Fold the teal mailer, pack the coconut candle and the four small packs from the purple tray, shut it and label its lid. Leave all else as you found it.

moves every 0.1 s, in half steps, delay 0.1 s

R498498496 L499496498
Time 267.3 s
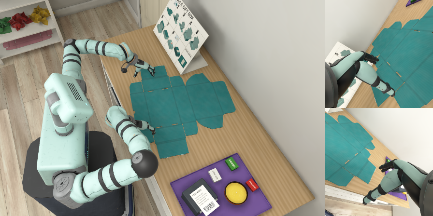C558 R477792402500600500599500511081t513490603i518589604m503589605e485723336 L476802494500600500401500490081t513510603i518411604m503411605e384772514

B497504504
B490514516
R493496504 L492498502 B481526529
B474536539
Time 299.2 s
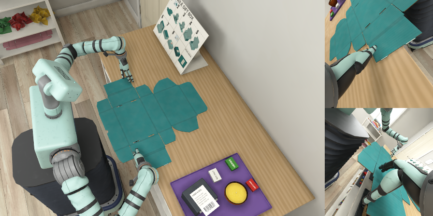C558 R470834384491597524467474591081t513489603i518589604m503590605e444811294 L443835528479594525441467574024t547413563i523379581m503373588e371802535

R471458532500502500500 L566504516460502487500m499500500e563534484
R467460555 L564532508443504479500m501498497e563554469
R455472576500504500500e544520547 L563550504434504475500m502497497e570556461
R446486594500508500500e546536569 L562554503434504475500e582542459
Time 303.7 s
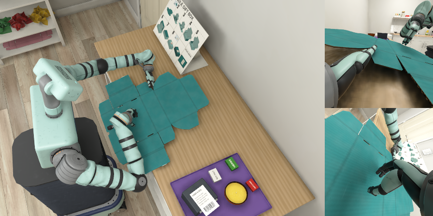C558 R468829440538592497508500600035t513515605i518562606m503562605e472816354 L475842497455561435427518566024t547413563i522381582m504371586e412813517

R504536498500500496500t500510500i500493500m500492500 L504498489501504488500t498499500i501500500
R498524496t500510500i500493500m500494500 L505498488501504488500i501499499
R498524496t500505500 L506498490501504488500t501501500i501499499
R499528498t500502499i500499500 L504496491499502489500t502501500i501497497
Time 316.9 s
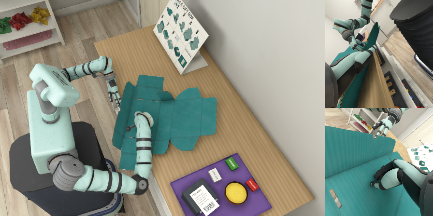C558 R469836439494600499480500598011t515527605i518551606m503550605e474811347 L434837480505599491453510587024t547413562i522383586m501370584e359827511

Rt499500499 L452478471471500483500m499499499e442530451
L441486462469500482500m500499499e431534434
R498500496t498500499 L438498462473498487500e428528429
Rt498501500i500500499 L437506469476496496500m503501501e429514435
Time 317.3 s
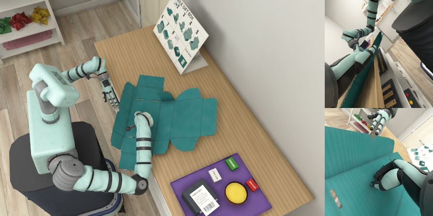C558 R468836439494600499480500598011t514527604i518550606m503550605e474812347 L424834474515595473454531583025t547413562i522382585m500370584e344833499

L436510480475490508500m503501502e429498448
L435506499471482526500e428476471
Rt500501500m501501500 L431500514467476541500e428456494
L428498521468472547500m501500500e426444499
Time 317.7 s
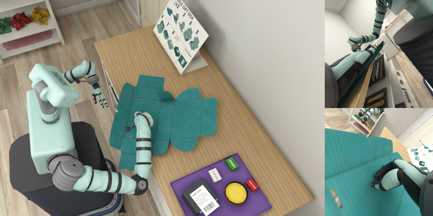C558 R468836439494600499480499598010t513528605i518550605m503550605e474812347 L410835471509589455441541570024t547413562i522382585m503370585e327828491

L434498520470474547500m501499499e434446497
Rm500501501 L459496512481484530500
Rt500501500
hold
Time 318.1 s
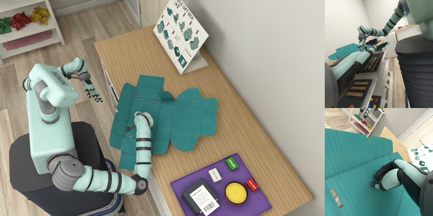C558 R468836439494600499480500598010t513528604i518550605m504550605e474812347 L398835475494580440421533552025t547413562i522382584m504370585e318821491

hold
Rm499501501 Li501498497
hold
L498498496
L497496495
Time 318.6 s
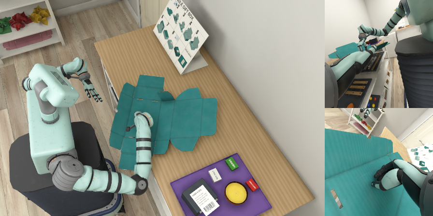C558 R468836439494600499480499598009t513529605i518550605m503550605e474812347 L398835475494580441421533553025t547413562i522382585m504370584e318821491

L498496496
hold
L499498498
Lm500501500
Lt511507503i499499498
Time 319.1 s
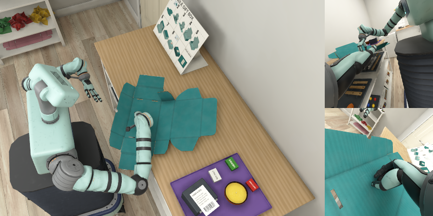C558 R468836439494600499480499598009t513529605i518550605m503550605e474812347 L398835474494580441422533553025t547413562i522382585m504370585e317821490

Lt524530514i498502501m500505503
Lt520560528i497504502m499512505
Rm500502501 Lt492584532i496506503m499516505
Lt453589519i497504501m500511502
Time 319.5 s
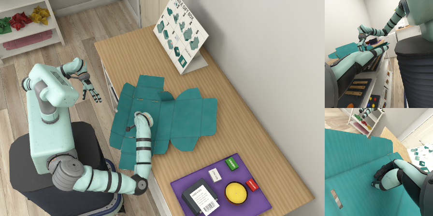C558 R468836439494600499480499598009t513529605i518550605m503550605e474812347 L398835474494580441422533553065t569462587i519387588m503382590e317821490

Lt445568503i498503501
Lm500503500
Lt481517491i500501501
Lt493507495
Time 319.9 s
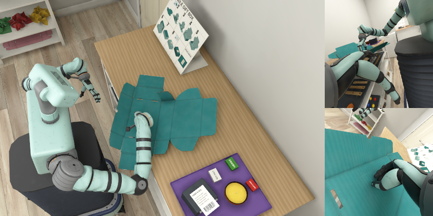C558 R468836439494600499480499598009t513529604i518550605m503550605e474812347 L398835474494580441422533553081t516528592i517389589m504389591e317821490

Lt499503496
Lt501501498
Lt519490506i501498499m500499500
Lt545462506i502495497m500495501
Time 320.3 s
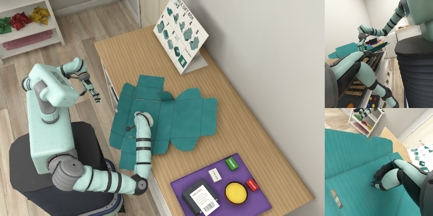C558 R468836439494600499480499598009t513529604i518550605m503550605e474812347 L398835474494580441422533553081t523527593i518389589m503388591e317821490

Lt555431494i504492493m500487498
Lt536410475i504494495m500483494
Lt498412465i503495495m500490497
Rm500503502 Lt480441474
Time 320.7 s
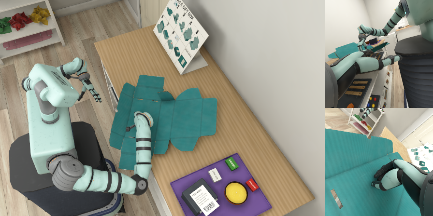C558 R468836439494600499480499598009t513529604i518550605m503550605e474812347 L398835474494580441422533553055t573444575i522381583m503372586e317821490

Lt479470486m500499500
Lt486491498i500499499
L505490506503500501500t491496501
L529466535512504501500t494498501m500499499
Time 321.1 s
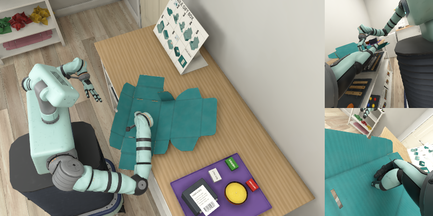C558 R468836439494600499480499598009t513529605i518550605m503550605e474812347 L399834475493581441421532553026t550414562i522380581m503371586e318820492

L553442561523508502500t496499501m500499498
L563432571528510502500t498499500
Rm500503501 L567436571528510502500e582444602
L578448566527508500500m500499498e592448586
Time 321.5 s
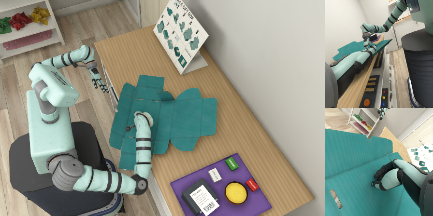C558 R468836439494600499480499598009t513529605i518550605m504549605e474812347 L412822491488590458425520564024t547413563i522380581m503372587e333809515

L590462560527508500500m500499498e599448573
L599476555525508501500t501500500e608452560
L605488553525506501500e612462545
L606492552527506500500e615468532
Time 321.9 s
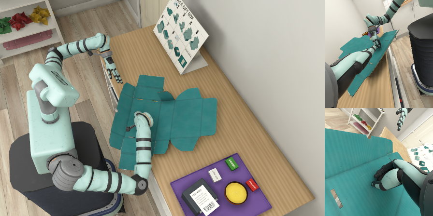C558 R468836439494600499480499598009t513529605i518550605m504550605e474812347 L434817504485596476429506571024t548413563i522380581m503373589e357798528

L606492550527508500500e619476519
L607492549527508500500t499500500e622484506
L609496548526508498500t499499500e624490494
L610504541526508498500e623496481
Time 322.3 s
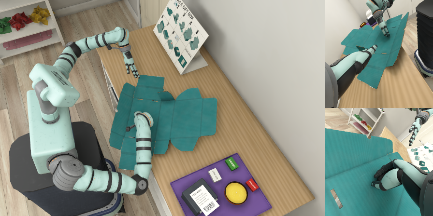C558 R468836439494600499480500598009t513529605i518550605m504550605e474812347 L461816518483598497435491575024t547413562i522380581m503373589e384794530

L609514530527508500500t500499500e621500469
L611526516526508498500
L610536505524506499500
L600542499522506500500t496499500
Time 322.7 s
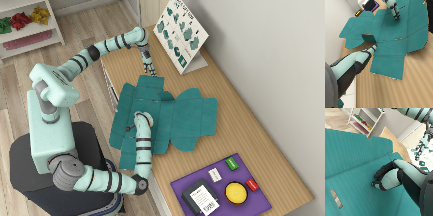C558 R468836439494600499480499598009t513529605i518550605m504550605e474812347 L482822522482598512438479576024t549413562i522380581m503373589e409793521

Rm499504502 L585548495520506499500t494498501
L548556494t498499500
L517558494
R497504499 L501548497504502498500
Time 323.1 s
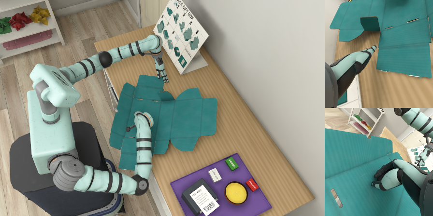C558 R468836439494600499480499598009t513529605i518550605m503551605e474812347 L494833522482596520440473575023t545412562i522380581m503373589e421795512

R499506498 L492532497
R499506498 L479514497
Rm500503502 L466506499m501499498
R497506495t500499500 L462504504m503503503
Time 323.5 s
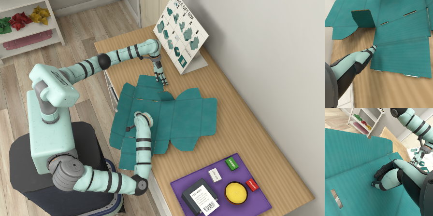C558 R468836439494600500480499598009t513529604i518550605m503550605e474812347 L490837522483596521440473575025t546413562i522380581m502370585e416799514

R496506491 L461502506504500503500m503501500
R494506487 L452500506504500504500m503503503
R493506486m501503502 L441498507505500506500m503501500
R493506486 L434498506m504504503
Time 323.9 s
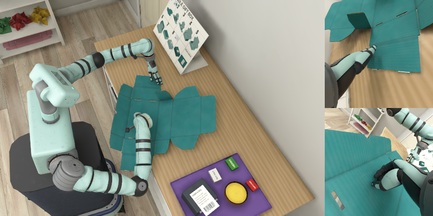C558 R467836437494600500480499598009t513528604i518550605m503550605e473812345 L480837524483596523439472574025t546413562i522380581m502370585e406801520

R493506486m500503502 L431498505504502507500m504501500
R496506487 L431500505504502509500m504504502
R496506487 L432500503504500507500m504504502
R496506487 L432500498504500507500m505504501e443500515
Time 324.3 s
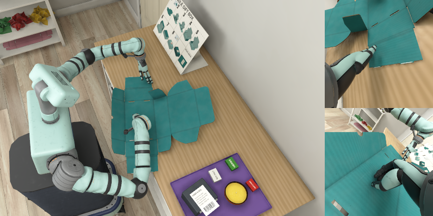C558 R466836435494600500480499598010t512528604i518550605m504551605e473812342 L466836526481595525440469573025t546413562i522380581m503370584e392801526

R496506487 L431498496504500507500m504502500
R496506487t500501500 L433498496504500507500m504502500
R496506487m499502502 L437496491m504502502
R496506488 L445496489503500505500
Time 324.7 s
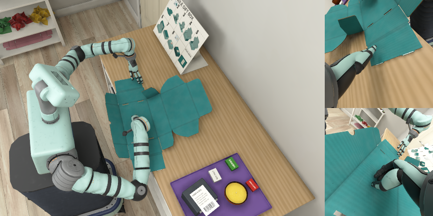C558 R465836433494600500480499598009t512528604i518550605m504550605e473813340 L452836525479594527440466572025t546413562i522379581m504371582e378799529

R496506491 L452498488503502505500m503502503
R496506493 L462498492503502505500m502502504
L474500493m502503504
R500506496m500504502 L487500496
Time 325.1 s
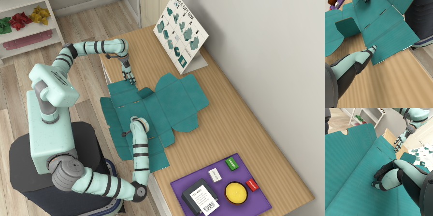C558 R464836432494600500480499598008t513529604i518550605m503549605e473813339 L444835524477593529441463572026t546413562i522379581m503369582e371796530

Lm503504505
Lm504504505
Rt500499500 Lm504504506
R502506499m500505502
R507506505
R512504514t500499501m500505503 Lm504504506
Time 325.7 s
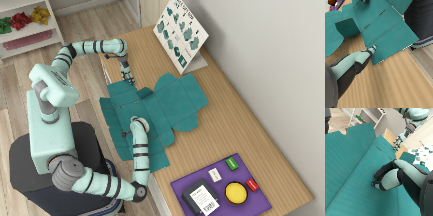C558 R464836432494600499480499598009t513528604i518550605m504549605e473812340 L443835523477593528441464572025t546413562i522380581m503370583e370796530

R513504518 Lm504505506
R516506519m500506503 Lm504506507
R518506518t498502500
R516508519t497502499m499506502 Lm504505506
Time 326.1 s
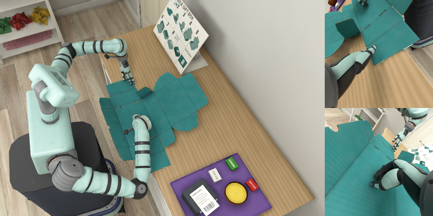C558 R467836436493600499480500598011t515526605i518550605m504549605e474811344 L443835523477593528441464572025t546413562i522380581m503370585e370796530

R516506519t496502499
R515508517t495503499 L498496501m504504505
R511510513 L500470500m504505505e509484504
R504512504t496502499 L497442490497502499500m504505505e504472507
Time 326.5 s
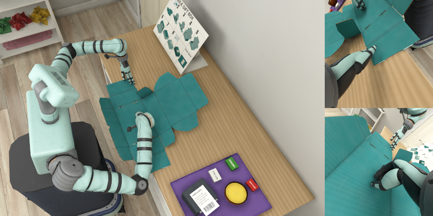C558 R470836440494600499480500598010t514528605i518550605m503550605e474811347 L443834524477593528441464572024t546413562i522380581m505372587e371794531

R501516497m500506503 L486436462479510486500m500500499e475484504
R498520496t495503499 L471448434462520472500m497497496e450514494
Rm500506503 L461466421453522470500m496496495e440542483
L457482419452520471500
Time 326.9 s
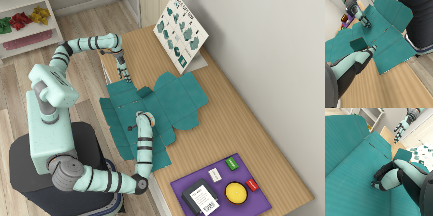C558 R471836440494600500480499598010t514528604i518550605m503550605e474811347 L439822513493599511445486582023t546413562i522380581m506373588e361796530

Rt495503499 L453500414453516474500
L447514412455512478500
Rt494503499 L446524411457512477500
L453526419461512479500e450584427
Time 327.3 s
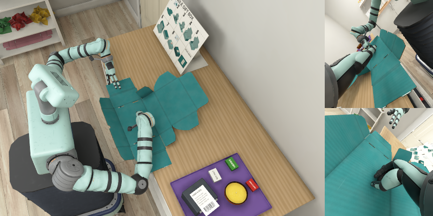C558 R471836440494600499480499598010t514528604i518550605m503550605e474811347 L428823493512597478456525586024t546413562i522380581m503371585e346814518

L474514453475506490500
L495504485490502498500
Rt494503499 L501500497
hold
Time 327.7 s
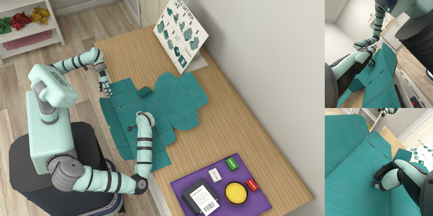C558 R471837440494600500480499598010t514528604i518550605m503551605e474811347 L424826484517591463462540583024t546413562i522380581m503371585e343820513

hold
Rt493503499m501506503
Rm501506504
L503500501
hold
Rm501506504 L500498500
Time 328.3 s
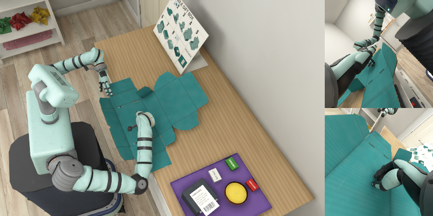C558 R471836440494600500480499598009t512529604i518550605m504550605e474811347 L424826484517591463462541583024t546413562i522380581m503371585e343820513

hold
hold
L481510476494500496500
Rm500507504 L449530443482502491500
L429542421474502488500
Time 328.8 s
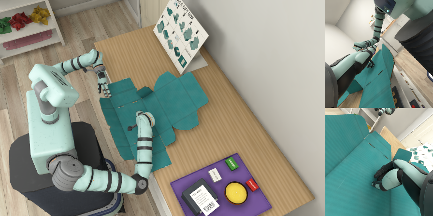C558 R471836440494600500480499598008t512529604i518550605m504549605e474811347 L418829478520588457463547580024t546413562i522380581m503371585e337824505

L427548416473502487500e424540379
Rt495501500m500508504 L446556429479502490500e445532386
L472564449486500494500e474524412
Rt496500500 L493568468490500498500e494522438
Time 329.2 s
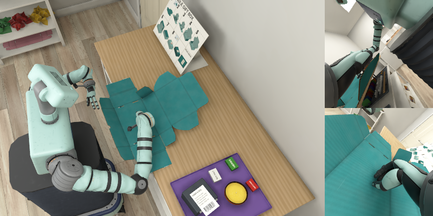C558 R471836440494600500480499598007t511530604i518550605m504550605e474811347 L407842463527578444468562572024t546413562i522380581m503371585e324831481

Rt497500500 L506566481496498500500e510522457
Rt497499500 L521538498504494503500e518518482
L535496516510492506500e526514512
Rt498498500 L538464523517492507500e527504540
